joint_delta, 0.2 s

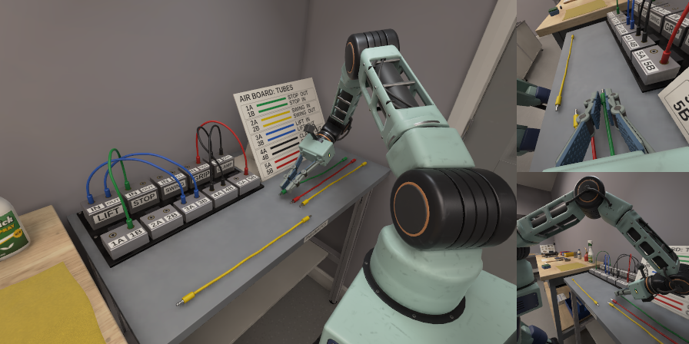R joints 45 62 -11 79 44 93 21, 413 -223 42, 9 84 -53, 99 -10 0, 11. Torso joints 368. Base. Camera 42 395 518, 53 -67 -52, -77 -64 4

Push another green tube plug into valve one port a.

R431367478677504369505489 B500500500
